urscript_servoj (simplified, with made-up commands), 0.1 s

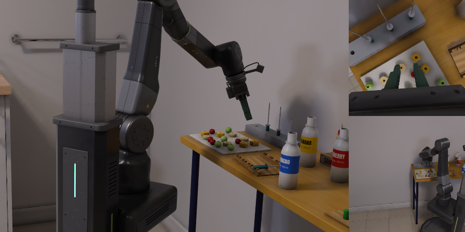R joints 17 20 100 -22 49 62, 455 -248 926, 12 -33 -94, -91 -41 2, 28. Torso joints 337. Base. Camera -1405 -837 1352, 88 41 -22, 43 -90 4
servoj([0.2922, 0.3540, 1.7411, -0.3827, 0.8586, 1.0795])
rq_move(191)
set_torso([0.337])
set_base([0.000, 0.000, 0.0000])

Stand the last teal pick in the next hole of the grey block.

servoj([0.3869, 0.3315, 1.6972, -0.2026, 0.9609, 0.8374])
rq_move(184)
